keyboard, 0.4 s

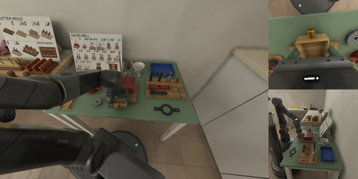R -90 485 312, 1 99 17, -100 0 8, 90. Base. Head -61 50. Camera 525, 0 77 64, 100 0 0

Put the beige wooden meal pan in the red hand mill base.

> d2 w26 x10
